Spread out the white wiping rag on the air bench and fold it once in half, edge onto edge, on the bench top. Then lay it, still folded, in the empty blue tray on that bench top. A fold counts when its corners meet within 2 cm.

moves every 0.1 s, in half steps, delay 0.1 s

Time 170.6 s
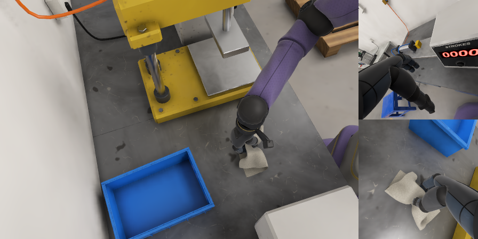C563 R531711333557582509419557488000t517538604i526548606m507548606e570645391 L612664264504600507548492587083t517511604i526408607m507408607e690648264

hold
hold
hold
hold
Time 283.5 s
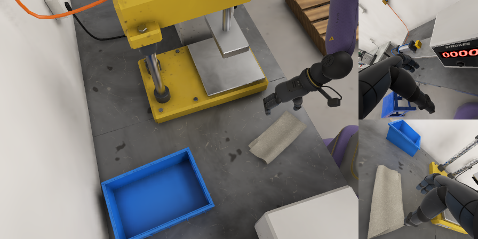C563 R554701358500600500400500498069t517498606i526583607m507583607e596625425 L612664264504600507548492587083t517511604i526408607m507408607e690648264

R504502491502514501500t500512500i500488500m500488500
R506508479501526502500t500512500i500489500m500489500
R505510472501532504500t500503500i500498500m500499500
R505510472501534502500t501516498i500489498m500494499
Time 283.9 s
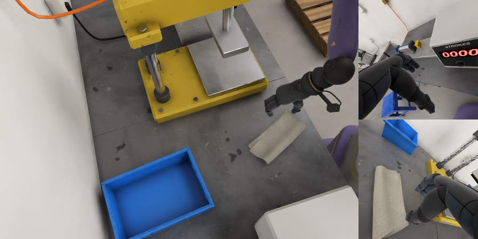C563 R554703355499600501401499511048t517509606i526572607m507572607e601634419 L612665264504600507548492587083t517511604i526408607m507408607e690648264

R505508474501532502500t500503500i500496500m500496500e523552450
R507508475501532502500t500503500m500498500e520548449
R507508475501532502500t499497500m500500501
R505510474501532504500
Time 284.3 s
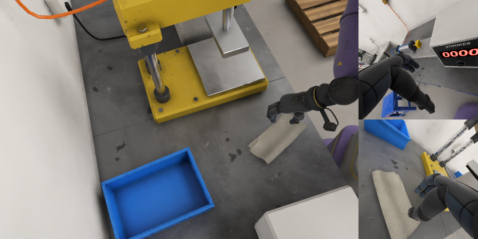C563 R555705349498600502407497536039t517514606i526569607m507569607e606645407 L612665264504600507548492587083t517511604i526408607m507408607e690648264

R505510472501532504500m500499500e504536445
R507508473501532502500e487530449
R504508476501532502500e482526452
R504510476501534502500e482526450
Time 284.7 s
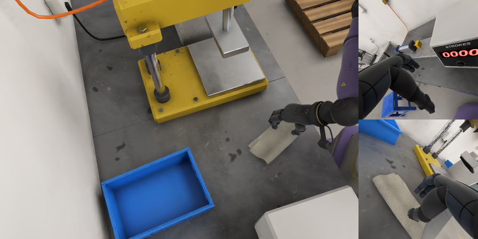C563 R556708343496600504418495557040t516513605i526568607m507568607e605652396 L612664264504600507548492587083t517511604i526408607m507408607e690648264

R505510474501534502500e494524445
R507508475501530502500e506522446
R504504485499518502500
hold
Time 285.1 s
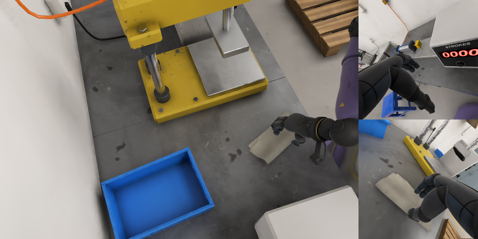C563 R556710337496600506434493574040t516513605i526568607m507568607e605657385 L612665264504600507548492587083t517511604i526408607m507408607e690648264

hold
hold
R501512502
R501528502
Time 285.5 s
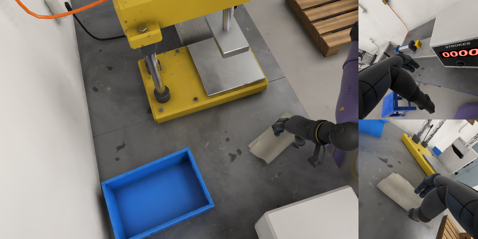C563 R556710337495600506434493575040t516513605i526568607m507568607e605657385 L612665264504600507548492587083t517511604i526408607m507408607e690648264

R501534502
R500530500
R500518500
Rt502499501
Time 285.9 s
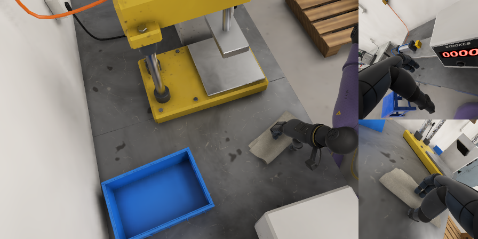C563 R556716337495600505434493575039t514514605i526568607m507568607e605657384 L613664264504600507548492587083t517511604i526408607m507408607e690648264

Rt503498501
hold
R503510505t503499501i500499500
R500508506t503508500i500493499m500496499
R500506508t503518497i500487496m500492498
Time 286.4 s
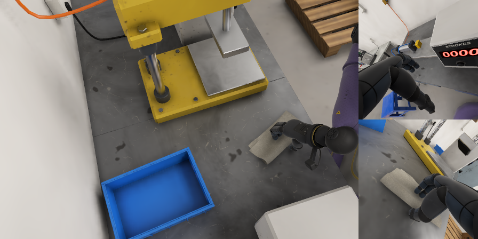C563 R556716337496600504434494575037t515514605i526567607m507567607e605657384 L613665264504600507548492587083t517511604i526408607m507408607e690648264

R497506510503500503500t504530492i500479493m500489497
R495504511505500503500t505533489i500478492m500489497
R496500509505500503500t503524489i500481492m500491498
R496498507503500503500t501512495i500486495m500495500
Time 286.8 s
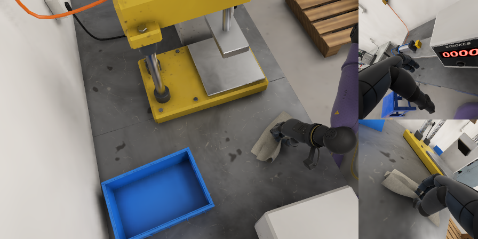C563 R555717339494600507434491575000t519539600i526552603m507552603e605657384 L612665264504600507548492587083t517511604i526408607m507408607e690648264

R498498506503500505500t502515493i500484494m500494499
R498500508505500505500t502517491i500482492m500492498
R498500508t502520489i500480490m500490497
R496500507501500498500t502521489i500479490
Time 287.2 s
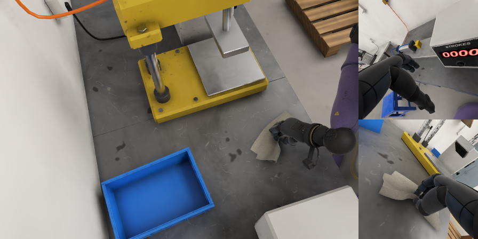C563 R554717340492599509434487574000t519539601i526551604m507551604e605657384 L612664264504600507548492587083t517511604i526408607m507408607e690648264

R496500507499500498500t502522487i500478488m500489496
R498500508t503523486i500477487m500488495
Rt503524486
Rm500488495
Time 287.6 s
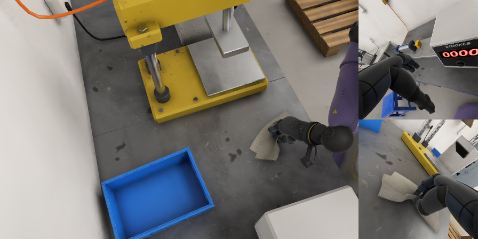C563 R553717341492599509434488574000t519539601i526551605m507551605e604657385 L613665264504600507548492587083t517511604i526408607m507408607e690648264

R501502502
Rt503525485i500476486m500487494
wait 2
R501486502
R503468503502500501500m500487494
R502458501t503526485m500487494e494496509
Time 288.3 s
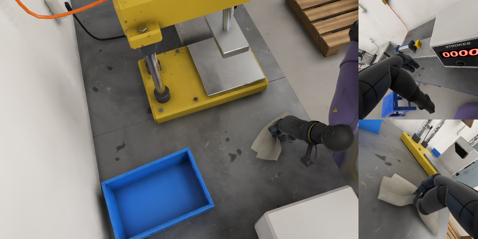C563 R553714341492599509434488574000t519539602i526550606m507550606e605656386 L612665264504600507548492587083t517511604i526408607m507408607e690648264

R502458501501500502500t503526484i500476485m500486494e492496508
R502458501e495498505
R504460501
R502474501502500501500t503526483i500475484
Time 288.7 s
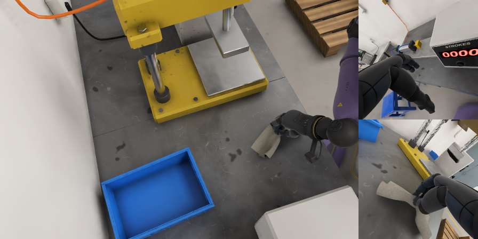C563 R553705341491599510434487574000t519539602i526550606m507550606e604656388 L612665264504600507548492587083t517511604i526408607m507408607e690648264

hold
hold
Rt503527483m500486493
hold
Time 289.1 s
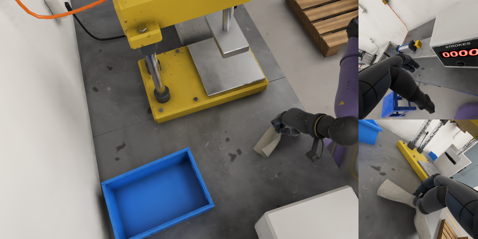C563 R553704341491599511434486574000t519539602i526550606m507550606e603656388 L612665264504600507548492587083t517511604i526408607m507408607e690648264

hold
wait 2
R498472499503502505500
R495448497506502508500m500485493
R493442494508500508500
